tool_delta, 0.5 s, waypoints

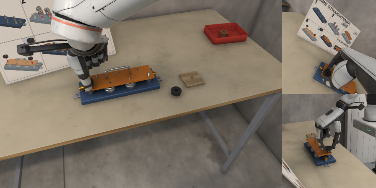R -167 426 474, 0 100 0, -27 -1 96, 17, tips 22 39 176, 21 91 178, 9 64 89, -15 60 80, -31 60 72. Camera 507, 0 72 70, 100 0 0

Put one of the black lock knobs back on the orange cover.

R499500503500500500485t501510497i501490497m500500500r500500500l501500500
